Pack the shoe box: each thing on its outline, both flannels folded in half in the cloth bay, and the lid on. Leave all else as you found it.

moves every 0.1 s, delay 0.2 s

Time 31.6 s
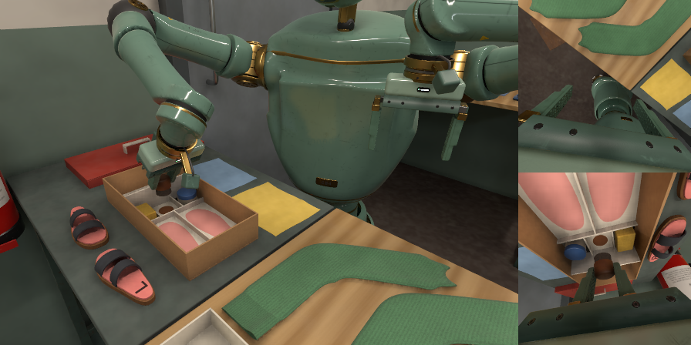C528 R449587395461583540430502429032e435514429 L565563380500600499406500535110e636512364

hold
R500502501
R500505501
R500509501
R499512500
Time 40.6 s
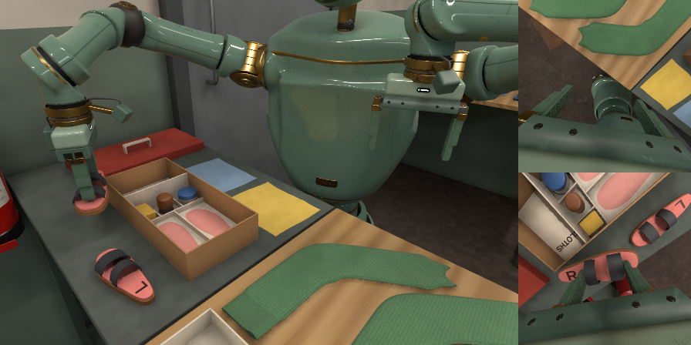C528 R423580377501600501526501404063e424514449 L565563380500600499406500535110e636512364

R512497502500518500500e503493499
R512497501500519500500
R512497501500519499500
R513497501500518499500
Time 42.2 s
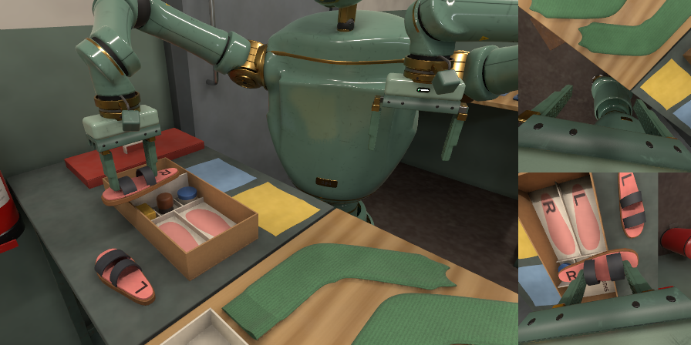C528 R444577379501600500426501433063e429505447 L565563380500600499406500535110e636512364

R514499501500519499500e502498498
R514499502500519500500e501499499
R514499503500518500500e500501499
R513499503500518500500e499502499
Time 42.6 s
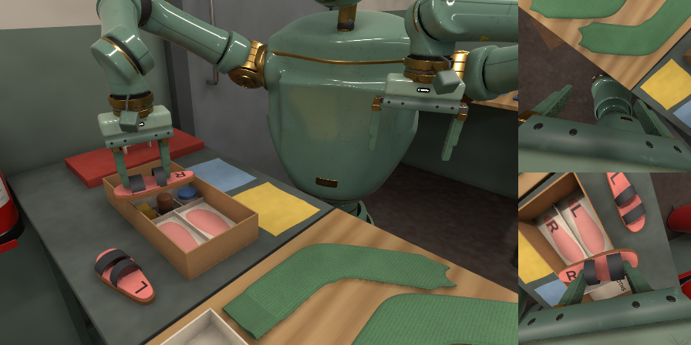C528 R450577380501600499410501455063e430504447 L565563380500600499406500535110e636512364

R513500503500519500500e502498498
R513500502500519500500e503497497
R514501502500518500500e501501497
R514500503500518499500e499504497
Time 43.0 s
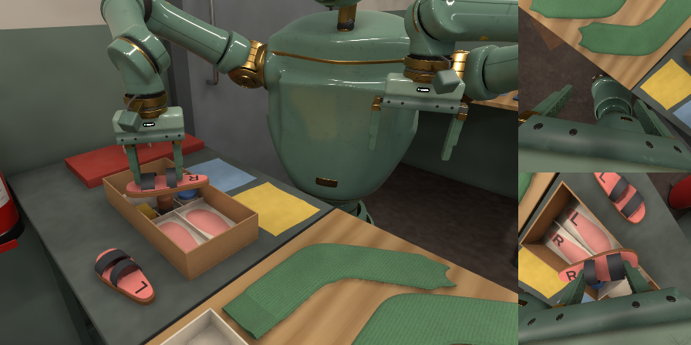C528 R455577380501600499402501481063e430504446 L566563380500600499406500535110e636512364

R513500503500518499500e499503498
R513500503500519500500e502499497
R514500502500519500500e503498496
R514500502500519500500e501500497
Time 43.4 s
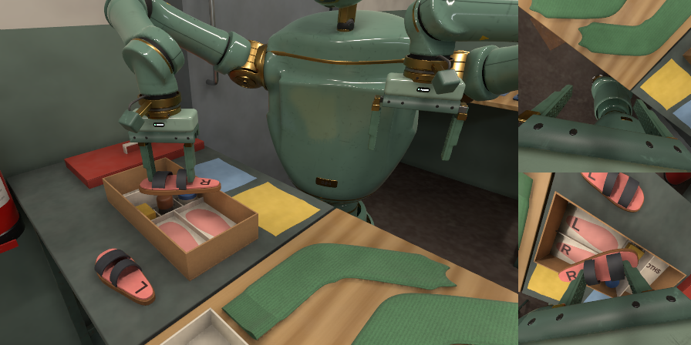C528 R461577381501600499400501509063e430504445 L565563380500600499406500535110e636512364

R513500503500518500500e500503496
R513501503500518500500e500502497
R513501502500519500500e503498496
R514501502500519500500e503498496
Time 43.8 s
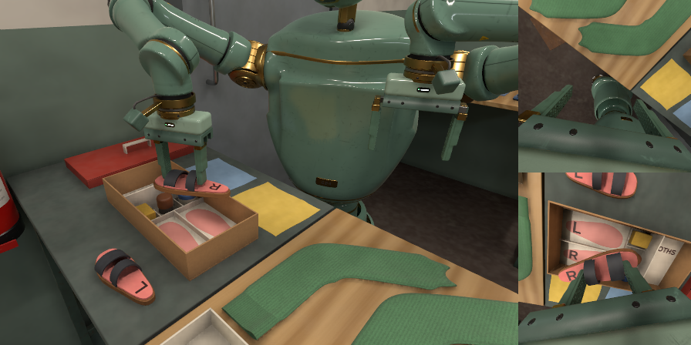C528 R467578382500600498408501539063e431505443 L565563380500600499406500535110e636512364

R514501503500518500500e501501496
R513502503500518499500e500503496
R511504503500517499500e501503495
R510507502500515500500e501504494
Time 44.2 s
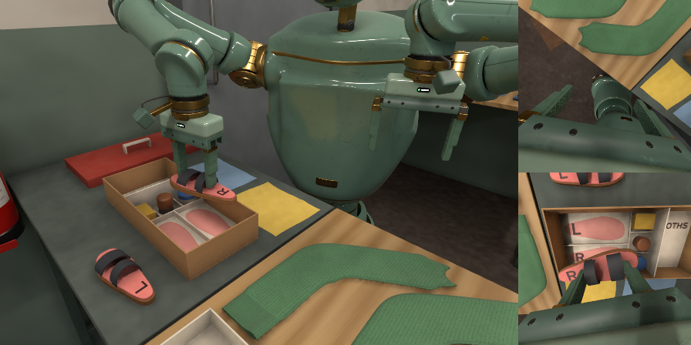C528 R472579383500600499420501559063e432505441 L565563380500600499406500535110e636512364

R507510501500509500500
R504511501
R502507501
hold
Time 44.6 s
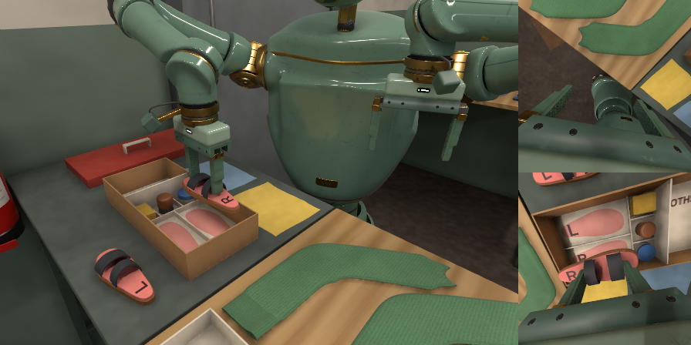C528 R475583383500600499429501570063e433506438 L566563380500600499406500535110e636512364

hold
hold
R500502501
R500506500
R500510500
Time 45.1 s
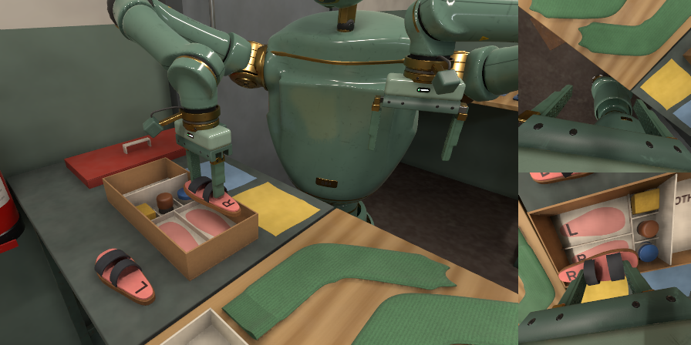C528 R475584383500600499429501570063e432507438 L566563380500600499406500535110e636512364

R500514500
R500517500
R500518501e497512495
R500517501
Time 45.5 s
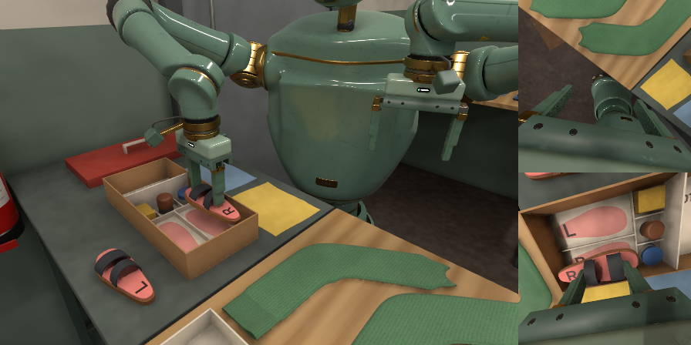C528 R475590383500600499429501570063e432509436 L566563380500600499406500535110e636512364

R500516501
R500514500
R500511500
R499507500
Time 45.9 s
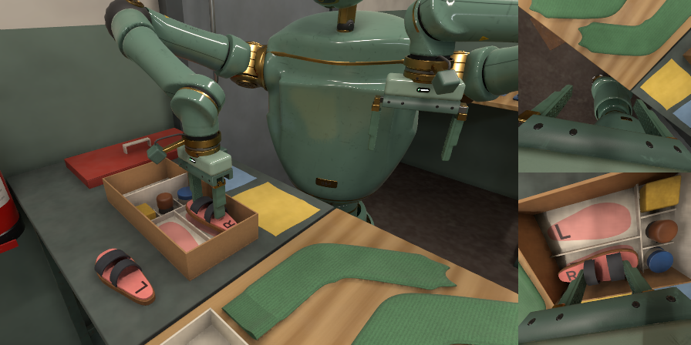C528 R475597383500600499429501570063e432513434 L566563380500600499406500535110e636512364

R499504500
R500502500
hold
hold
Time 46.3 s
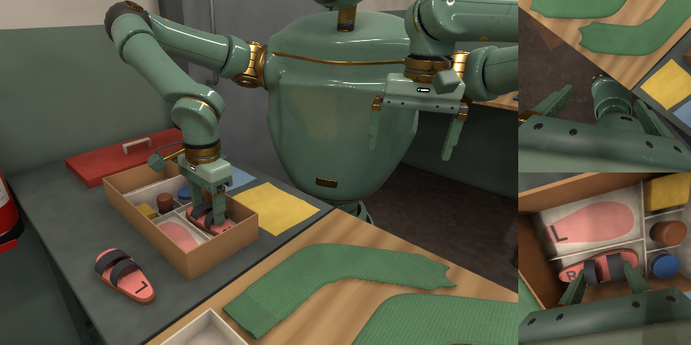C528 R475599383500600499429501570063e432515433 L565563380500600499406500535110e636512364

R500500501500500500525
hold
hold
hold
